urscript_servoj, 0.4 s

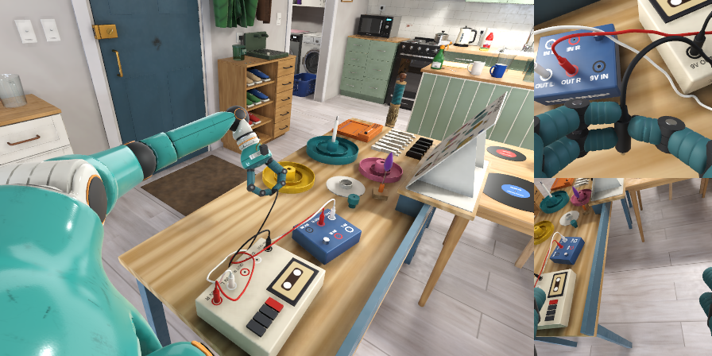R joints 69 76 -18 124 98 -70 124, 432 -138 433, 51 62 -59, 64 -74 -22, 126, tips 0 -75 146, 12 74 147, -12 74 147. L joints 9 69 19 69 105 -92 -7, 393 556 131, 35 -58 -74, -93 -29 -21, 5, tips 0 12 129, 12 -9 130, -12 -11 131. Torso joints 482. Base. Camera 180 -108 607, 24 82 -52, 97 -25 4
servoj([1.2052, 1.3315, -0.3066, 2.1714, 1.7019, -1.2166, 2.1653]) # right
rq_move(0) # right
set_thumb([0.000, -0.075, 0.146]) # right
set_index([0.012, 0.074, 0.147]) # right
set_middle([-0.012, 0.074, 0.147]) # right
servoj([0.1631, 1.2038, 0.3301, 1.1970, 1.8274, -1.6143, -0.1198]) # left
rq_move(245) # left
set_thumb([0.000, 0.012, 0.129]) # left
set_index([0.012, -0.009, 0.130]) # left
set_middle([-0.012, -0.011, 0.131]) # left
set_torso([0.482])
set_base([0.000, 0.000, 0.0000])

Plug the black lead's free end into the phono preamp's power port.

servoj([0.2627, 1.0295, 0.3697, 1.0431, 1.9542, -1.5712, -0.0821]) # left
rq_move(255) # left
set_thumb([0.000, -0.003, 0.120]) # left
set_index([0.012, 0.001, 0.123]) # left
set_middle([-0.012, 0.003, 0.123]) # left
set_base([0.000, 0.000, 0.0002])
